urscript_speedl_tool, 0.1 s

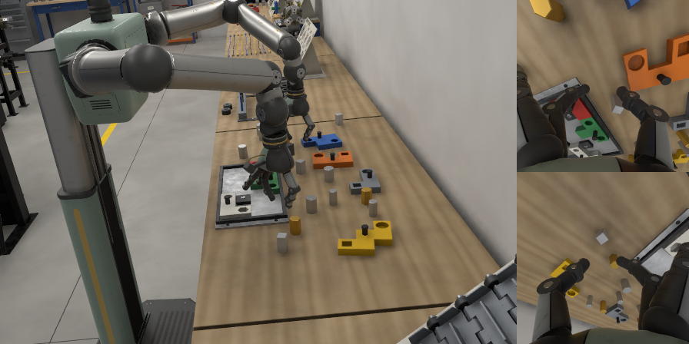R -3 618 1151, 0 100 0, -69 0 73, 40, tips 0 -30 145, 23 102 129, 0 28 146, -23 99 133. L 75 672 1700, -2 100 1, 89 3 -45, 40, tips 0 30 145, 23 -102 129, 0 -28 147, -23 -102 129. Base. Camera 772, -4 42 90, 100 9 0

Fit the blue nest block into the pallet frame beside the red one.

speedl(in_tool([0.000, 0.000, 0.000, 0.00, 0.00, 0.00]), a=5) # right
rq_move(174) # right
set_thumb([0.000, 0.000, 0.000]) # right
set_index([0.000, 0.000, 0.000]) # right
set_middle([0.000, 0.000, 0.000]) # right
set_ring([0.000, 0.000, 0.000]) # right
speedl(in_tool([0.205, -0.004, -0.001, -0.02, 0.02, 0.46]), a=5) # left
rq_move(173) # left
set_thumb([0.000, 0.000, 0.000]) # left
set_index([0.000, 0.000, 0.000]) # left
set_middle([0.000, 0.000, 0.000]) # left
set_ring([0.000, 0.000, 0.000]) # left
set_base([0.000, 0.000, 0.00])
